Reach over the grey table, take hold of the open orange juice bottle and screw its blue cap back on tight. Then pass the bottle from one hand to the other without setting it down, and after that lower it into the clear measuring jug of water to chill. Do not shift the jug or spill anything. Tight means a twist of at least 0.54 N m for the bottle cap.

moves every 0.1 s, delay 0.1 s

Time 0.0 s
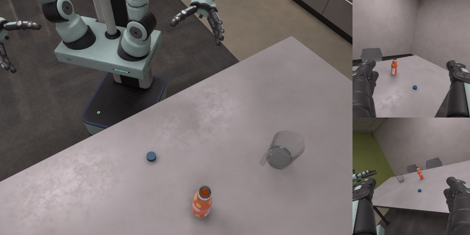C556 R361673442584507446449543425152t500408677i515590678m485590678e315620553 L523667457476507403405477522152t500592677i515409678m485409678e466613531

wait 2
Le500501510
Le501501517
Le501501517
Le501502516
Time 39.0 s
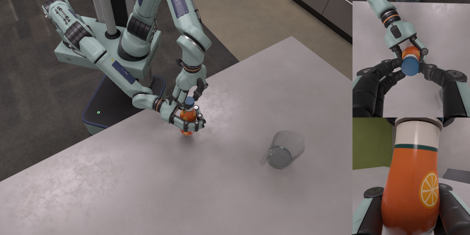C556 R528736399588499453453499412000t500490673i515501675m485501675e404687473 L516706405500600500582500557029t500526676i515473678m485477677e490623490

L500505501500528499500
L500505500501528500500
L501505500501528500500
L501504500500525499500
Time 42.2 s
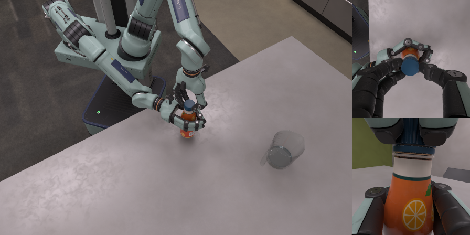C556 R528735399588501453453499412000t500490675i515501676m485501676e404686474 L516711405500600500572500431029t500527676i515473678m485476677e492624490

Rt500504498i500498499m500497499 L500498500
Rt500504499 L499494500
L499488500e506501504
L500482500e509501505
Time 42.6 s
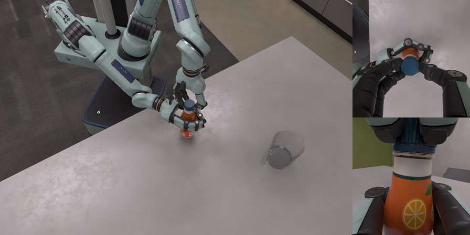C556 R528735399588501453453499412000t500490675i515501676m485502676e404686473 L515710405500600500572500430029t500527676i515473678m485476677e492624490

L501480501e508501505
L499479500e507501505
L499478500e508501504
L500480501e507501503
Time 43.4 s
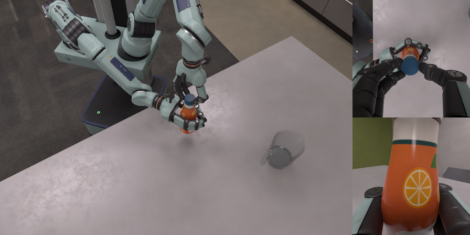C556 R528733399588503453453499412000t500489675i515502676m485503676e403684474 L516701405500600499572499430030t500527676i515473678m485476678e498625493

hold
Rt500507497i500495498m500494498
Rt500514494i500490496m500489496
Rt500518491i500486494m500486494
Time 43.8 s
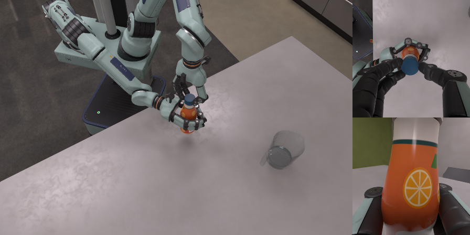C556 R528733399588503453453499412000t500489675i515502676m485503676e403684474 L516701405500600499572499430030t500527676i515473678m485476678e498625493

Rt500518491
Rm500487494
hold
hold
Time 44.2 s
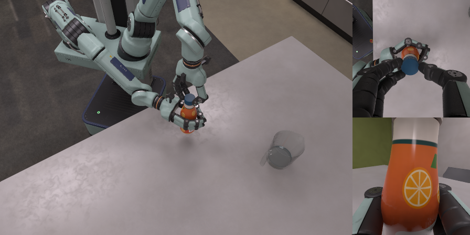C556 R528733399588503453453499412000t500490674i515501675m485501676e403684474 L516701405500600499572499430030t500527676i515473678m485476678e498625493

L500496501
L499500501
L499502501
L500503500
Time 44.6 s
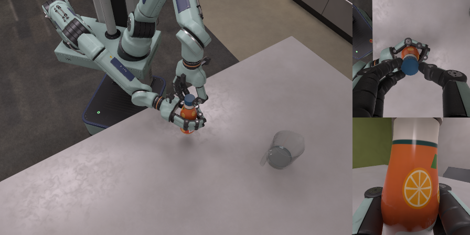C556 R528734399588503453453499412000t500490674i515501675m485501676e403684474 L515702405500600499572499430030t500527676i515473678m485476678e498625493

hold
hold
hold
hold
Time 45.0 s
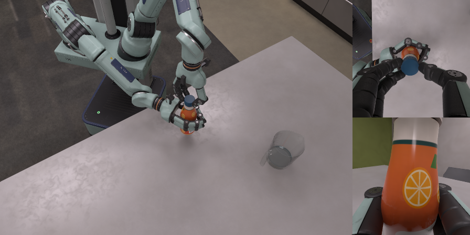C556 R528735399588502453453500411000t500490674i515501675m485501676e404685474 L516703405500600499572499430030t500527676i515473678m485476678e499626493

L500499500
hold
hold
hold
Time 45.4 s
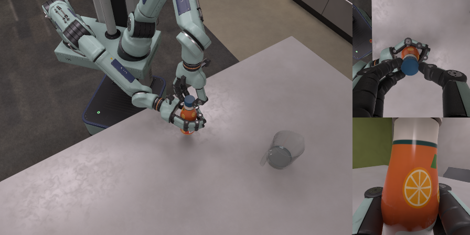C556 R528735399589502454454500411000t500490674i515501675m485501676e404686473 L516704405500600499572499430030t500527676i515473678m485476678e499626493

Lt500480493i500517495m500515495
Lt500491497i500508498m500507498
Lt500501500i500500501m500500501
Li500499500m500499500
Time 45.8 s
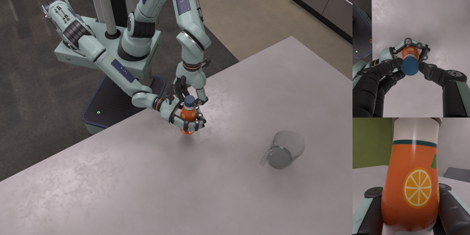C556 R528735399589502454454500411000t500490674i515501675m485501676e404686473 L516704405500600499572499430031t500527677i515472678m485476678e499626493

Lt500501500
Li500500499m500500499
Lt500502500i500500499m500499499
L499500501t500505500i500496499m500495499
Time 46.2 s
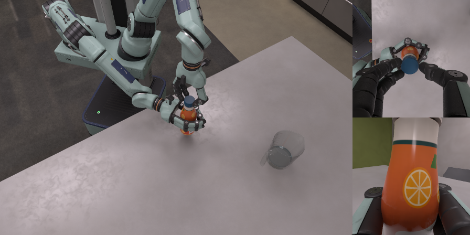C556 R528736399588501453453500412000t500490674i515501675m485501676e404686473 L516703405500600499572499430035t500529677i515470679m485473679e499625493

Lt500509500i500492499m500490499
Lt500508500i500490499m500488499
Li500494500m500493500
Li500499500m500498500
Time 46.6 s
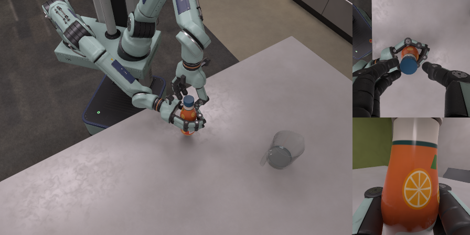C556 R528736399588501453453499412000t500490674i515500675m485501676e404687473 L515703405500600499572499430052t500537677i515462678m485463678e499625493

Li500502500
L500499500501490500500
L500498500501477500500
L500498501500466500500
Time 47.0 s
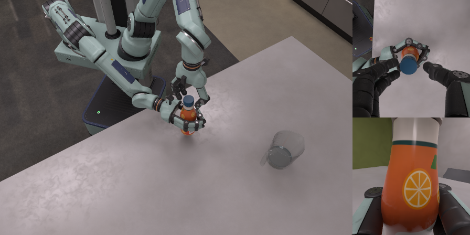C556 R528735399588500453453499412000t500490674i515500675m485501676e404687473 L516703405500600500579500438053t500538677i515462678m485462678e499626492

L500499502500460500500
L501499501500458500500
L500500500500458500500
L500500501500458500500
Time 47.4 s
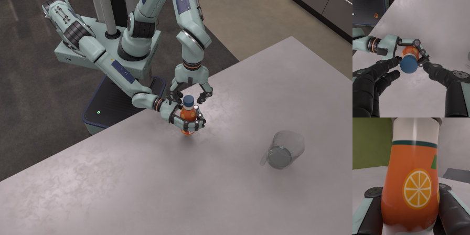C556 R528735399588500453453499412000t500490674i515500675m485501676e404687473 L516703405500600500600500492053t500538677i515462678m485462678e498625492

L500499502500458500500
L500499501500458500500
L499500501500458500500
L499500501500458500500
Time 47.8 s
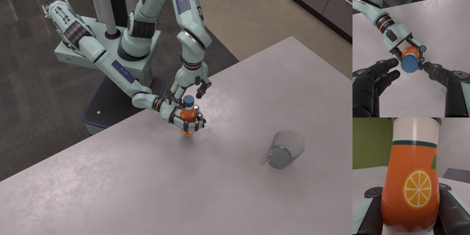C556 R528735399588500453453499412000t500490674i515500675m485501676e404687473 L516703406500600500585500552053t500538677i515462678m485462678e498625492

L500499501500458500500
L500499501500457500500
L499500501500457500500
L499500501500458500500
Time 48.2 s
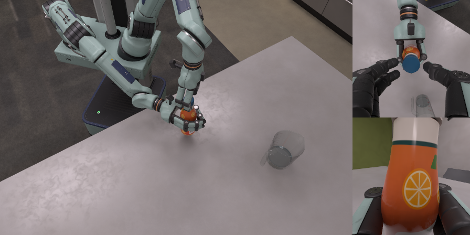C556 R528735399588500453453499412000t500490674i515500675m485501676e404687473 L516703406500600500538500593053t500538677i515462678m485462678e497625492

L499499501500458500500
L499499501500458500500
L499500501500458500500
L499500500500458500500
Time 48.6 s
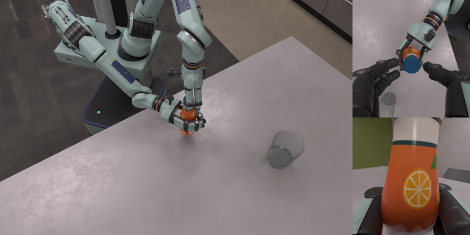C556 R528735399588500453453499412000t500490674i515500675m485501676e404687473 L516703406500600501476499597053t500538677i515462678m485462678e497625492

L499500500500458500500
L499499500500458500500
L499499500500458500500
L499499500500457500500
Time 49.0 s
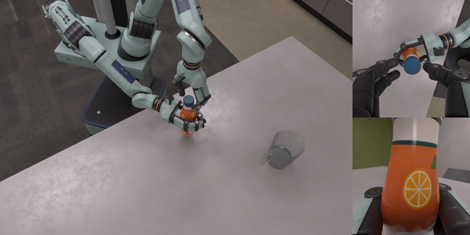C556 R528735399588500453453499412000t500490674i515500675m485501676e404687473 L515703406499600500424499565053t500538677i515462678m485462678e496625492

L499500500500457500500
L499500500500458500500
L499500500500458500500
L499499500500458500500
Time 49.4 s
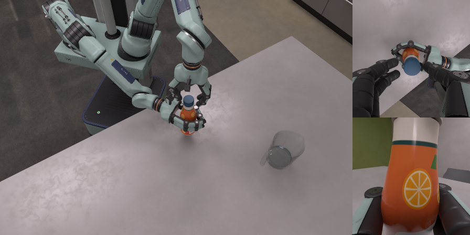C556 R528735399588500453453499412000t500490674i515500675m485501676e404687473 L515703406499600500400499507053t500538677i515462678m485462678e496625492

L499499500500458500500
L499499500500458500500
L499500500500457499500
L500500500500459499500
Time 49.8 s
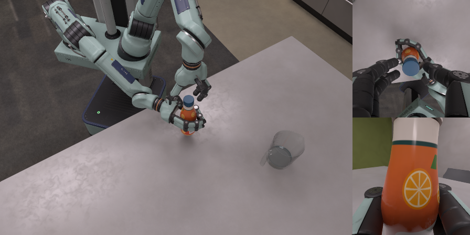C556 R528735399588500453453499412000t500490674i515500675m485501676e404687473 L515703406499600500415499447053t500538677i515462678m485462678e495624492

L500499500500465500500
L500499500500472500500
L500500500500484500500
L499500500
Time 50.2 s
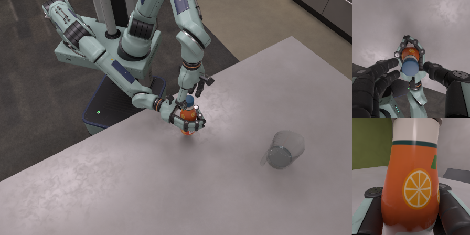C556 R528735399588500453453499412000t500490674i515500675m485501676e404687473 L515703405500600500449500414053t500538677i515462678m485462678e495624492

hold
hold
hold
hold
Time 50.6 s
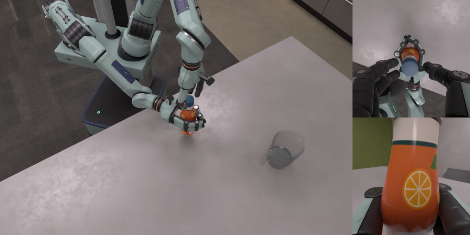C556 R528735399588500453453499412000t500490674i515500675m485501676e404687473 L515703405500600500451500413053t500538677i515462678m485462678e495624492

hold
L499499501
hold
hold
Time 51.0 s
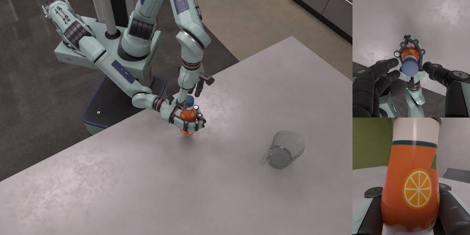C556 R528735399588500453453499412000t500490674i515500675m485501676e404687473 L515703406500600500450500413053t500538677i515462678m485462678e495624492

hold
L499502501t500497500i500502500m500501500
L498504502t500495500i500505500m500504500
L498505502t500495500
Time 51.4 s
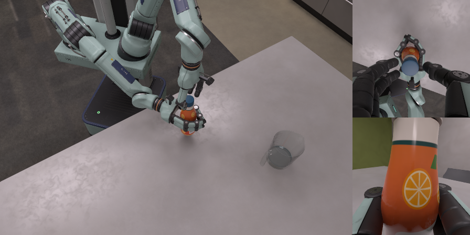C556 R528735399588500453453499412000t500490674i515500675m485501676e404687473 L515704406500600500450500413052t500537677i515463678m485463678e495624492

L499504501t500494500i500505500m500504500
L499502501t500495500i500505500m500504500
Lt500495500i500505500m500504500
Lt500495500i500505500m500504500
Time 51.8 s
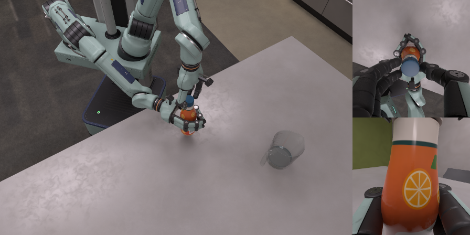C556 R528735399588500453453499412000t500490674i515500675m485501676e404687473 L514705406500600500451500413039t500530677i515469678m485468678e495624492

Lt500494499i500505500m500504500
L500500500t500500499i500500501m500504501
Lt500501500m500504501
Lm500504501
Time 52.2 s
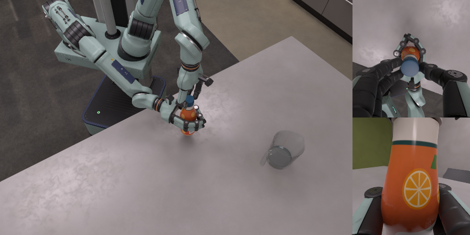C556 R528735399588500453453499412000t500490674i515500675m485501676e404687473 L514705406500600500450500413035t500528677i515471679m485472678e495624492

Lt500495499i500505499m500502499
Lt500487496i500510497m500506497
Lt500488496
Lt500487496i500510497m500508498
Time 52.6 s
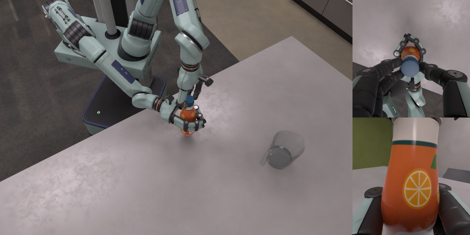C556 R528735399588500453453499412000t500490674i515500675m485501676e404687473 L514705406500600500450500413032t500527676i515472678m485474678e495624492

Lt500486495i500511496m500510497
Lt500485495i500512496
Lt500484495i500513496m500511497
hold
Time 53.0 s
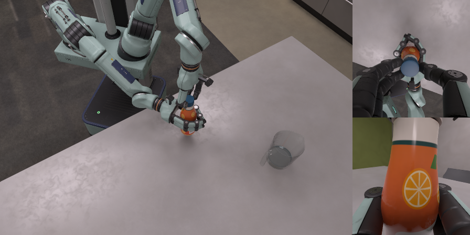C556 R528735399588500453453499412000t500490674i515500675m485501676e404687473 L514705406500600500450500413031t500527676i515473678m485474677e495624492

hold
L499499501500507500500
L499499501500515500500
L500499501500518500500t500484494i500514496m500511497
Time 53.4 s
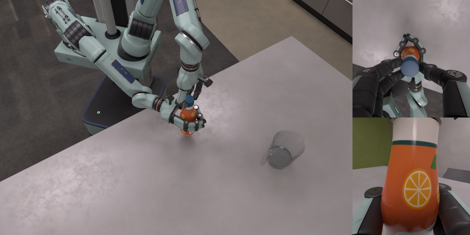C556 R528735399588500453453499412000t500490674i515500675m485501676e404687473 L514705406500600500444500417030t500526676i515473678m485474677e495624492

L500499501500518500500t500481493i500515495m500513496
L500499501499518500500t500479492i500517495m500514496
L499499501499518500500t500478491i500518494m500515495
L499499500500514500500
